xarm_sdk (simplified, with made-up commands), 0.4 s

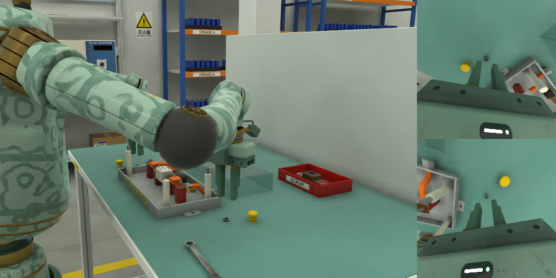R 462 -259 68, 0 0 -100, 50 -87 -1, 23. L 409 246 54, 0 0 -100, 50 -86 0, 23. Base. Camera 25 -1007 392, 45 87 -22, 89 -46 0
right.set_servo_cartesian([461.7, -259.0, 68.5, -179.7, 0.1, 29.9])
right.set_gripper_position(177)
left.set_servo_cartesian([408.6, 246.3, 54.2, 179.8, 0.2, 30.1])
left.set_gripper_position(176)
base.move(0.0, 0.0, 0.0)

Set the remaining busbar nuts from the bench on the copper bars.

right.set_servo_cartesian([460.7, -259.2, 37.8, -179.8, -0.1, 29.8])
left.set_servo_cartesian([407.7, 245.7, 36.3, 179.7, 0.0, 30.0])
base.move(0.1, 0.0, 0.0)
